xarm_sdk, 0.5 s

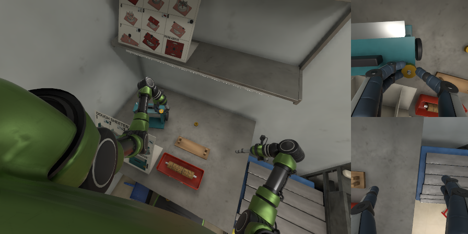R 518 -239 1029, 17 0 -98, 17 -98 3, 126, tips 0 -75 146, 12 74 147, -12 74 147. L 571 367 1020, 0 0 -100, 19 -98 0, 20, tips 0 20 144, 12 -16 146, -12 -18 146. Base. Head 26 57. Camera 99 31 1834, 48 24 -84, 44 -90 0
right.set_servo_cartesian([518.4, -239.2, 1029.1, 178.3, -9.9, 10.2])
right.set_gripper_position(850)
right.move_thumb(0.0, -74.9, 145.6)
right.move_index(11.5, 73.6, 146.7)
right.move_middle(-11.5, 73.6, 146.7)
left.set_servo_cartesian([571.5, 367.2, 1019.6, 180.0, -0.1, 11.2])
left.set_gripper_position(136)
left.move_thumb(0.0, 20.2, 144.1)
left.move_index(11.5, -16.2, 146.3)
left.move_middle(-11.5, -17.9, 146.2)
base.move(0.0, 0.0, 0.0)
head.move(25.8, 57.2)

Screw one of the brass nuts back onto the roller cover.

right.set_servo_cartesian([517.9, -239.1, 1029.4, 178.3, -9.9, 10.1])
left.set_servo_cartesian([569.5, 367.1, 1020.6, 180.0, -0.2, -4.8])
left.set_gripper_position(37)
left.move_thumb(0.0, -12.8, 126.1)
left.move_index(11.5, 10.5, 133.7)
left.move_middle(-11.5, 11.0, 132.2)
base.move(0.1, 0.0, 0.0)
head.move(25.6, 57.2)
